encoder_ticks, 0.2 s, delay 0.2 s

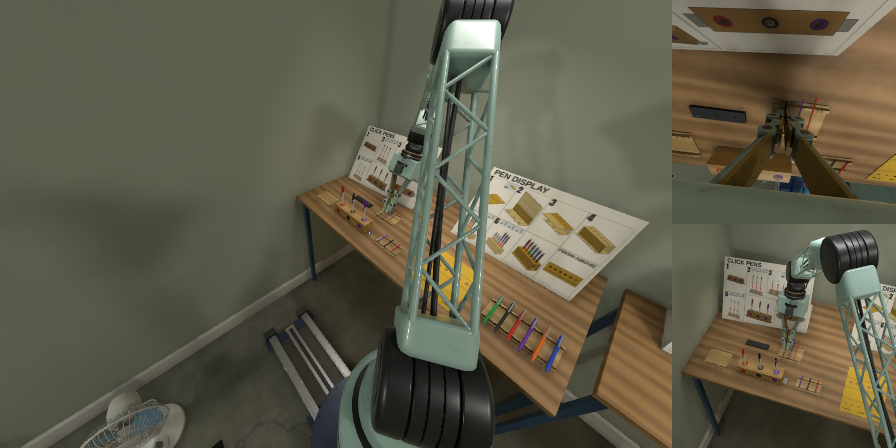R joints 53 48 91 15 60 27, 541 -563 32, 0 37 -93, -100 1 0, 2. Torso joints 7. Camera 45 157 684, 58 -47 -67, -63 -78 0
2656,2599,3081,2220,2726,2356,2,7

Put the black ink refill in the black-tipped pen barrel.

2655,2589,3079,2218,2737,2360,0,7
